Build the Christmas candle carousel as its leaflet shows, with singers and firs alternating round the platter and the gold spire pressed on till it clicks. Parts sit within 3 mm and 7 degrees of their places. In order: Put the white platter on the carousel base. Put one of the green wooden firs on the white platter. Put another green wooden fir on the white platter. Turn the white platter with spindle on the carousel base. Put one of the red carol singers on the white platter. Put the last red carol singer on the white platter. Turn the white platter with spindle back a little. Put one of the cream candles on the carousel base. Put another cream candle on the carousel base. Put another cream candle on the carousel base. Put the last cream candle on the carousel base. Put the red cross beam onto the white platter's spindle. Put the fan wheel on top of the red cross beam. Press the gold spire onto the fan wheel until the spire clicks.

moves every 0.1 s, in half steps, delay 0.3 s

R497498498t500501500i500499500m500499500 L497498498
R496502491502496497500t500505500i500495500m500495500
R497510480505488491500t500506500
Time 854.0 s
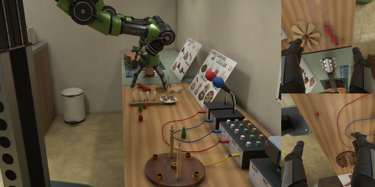C518 R508592555500600500598500479126t500425646i512574647m488574647e443510536 L508592703500600500402500521126t500575645i512426647m488426647e450520659

R493520468507480488500t500511500i500489500m500489500
R489524459509472484500t500511500i500489500m500489500
R483526456510466483500t500511500i500489500m500489500
R479524456511464481500t500511499i500490499m500490499
R473522458510462483500t500511500i500489500m500489500
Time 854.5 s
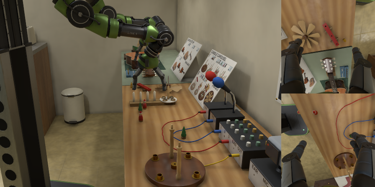C518 R508594552504600503599496486113t500434646i512564647m488564647e441513535 L508592703500600500402500521126t500575645i512426647m488426647e450520659

R467518461507462483500t500511500i500489500m500489500
R461516464506460485500t500512500i500488500m500488500
R455512466506460485500t500511500i500489500m500489500
R450508467505458487500t500511500i500488500m500488500
R442504468502456488500t500512500i500488500m500488500
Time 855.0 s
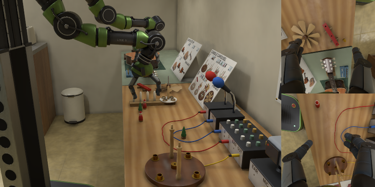C518 R504599544515598512598484511080t500451646i512548647m488548647e429523530 L508592703500600500402500521126t500575645i512426647m488426647e450520659

R437500469502452488500t500511500i500488500m500488500
R433496469501452489500t500509498i500493499m500493499
R428492469499450490500t500503500i500497500m500497500
R425488470498450492500t500508498i500494499m500494499
R423484470498450492500t500517495i500487497m500487497
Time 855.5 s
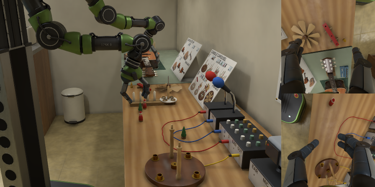C518 R493600538519596521588474540046t500468646i512531647m488531647e414532526 L508592703500600500402500521126t500575645i512426647m488426647e450520659

R420478471497450494500t500505499i500496499m500496499
R417472467494450494500t500494502i500503501m500503501
R416466466493450496500
R417462465490450497500
R417458465490450497500
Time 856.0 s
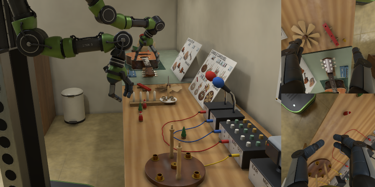C518 R478597532516595526566470569024t500481643i512522645m488522645e396538525 L508592703500600500402500521126t500575645i512426647m488426647e450520659

R418452463488452498500
R417446460487452499500
R419440457484452500500
R419434452483452502500
R419428448481454501500
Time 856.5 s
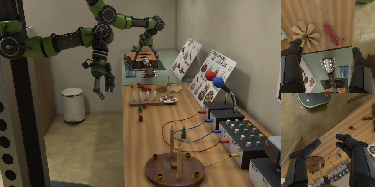C518 R461589525509597524537474589039t500471646i512528647m488528647e378540523 L508592703500600500402500521126t500575645i512426647m488426647e450520659

R421420444478454502500
R424418444476458502500
R430418445476462502500
R441428453480470503500
R456444464485478503500
